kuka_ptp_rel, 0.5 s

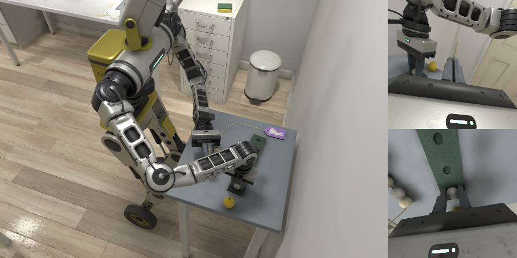R joints 62 33 -73 83 -114 88 -37, 492 -170 26, 0 0 -100, 99 -10 0, 26. L joints 17 16 -64 101 -140 -1 -15, 366 -156 119, 43 -90 9, -90 -43 4, 3. Torso joints 420. Base. Camera 534 -743 1021, -23 59 -77, 93 36 0

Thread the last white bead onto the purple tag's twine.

R: PTP_REL {A1 -1.44, A2 6.96, A3 6.45, A4 7.84, A5 6.73, A6 -3.96, A7 -0.56}
R: GRIP(0.0)
L: GRIP(0.0)
